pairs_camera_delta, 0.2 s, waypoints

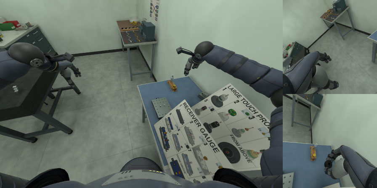R 304 -147 633, 0 64 77, 38 -71 59, 21, tips 15 28 124, 24 63 126, 5 64 125, -10 43 56, -22 42 51. L -360 -77 515, 0 64 76, 17 75 -64, 73, tips 15 -3 125, 24 -91 126, 6 -91 126, -10 -40 66, -21 -39 59. Base. Head 0 50. Camera 678, 0 -64 -77

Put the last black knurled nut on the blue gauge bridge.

R: position x=-52 y=-7 z=-19 rotation rx=-0.2 ry=-0.7 rz=-0.7 grip=-14 thumb thumb_x=+2 thumb_y=+16 thumb_z=-4 index index_x=-2 index_y=-10 index_z=-3 middle middle_x=+0 middle_y=-7 middle_z=-2 ring ring_x=+0 ring_y=+0 ring_z=+0 little little_x=+0 little_y=+0 little_z=+0 | L: position x=+0 y=+1 z=+0 rotation rx=+0.0 ry=+0.2 rz=+0.2 thumb thumb_x=+0 thumb_y=+0 thumb_z=+0 index index_x=+0 index_y=-1 index_z=+0 middle middle_x=+0 middle_y=-1 middle_z=+0 little little_x=+0 little_y=+0 little_z=+0 | base forward=+0 left=+0 turn_left=+0.0 | head pan=+0.7 tilt=-0.1
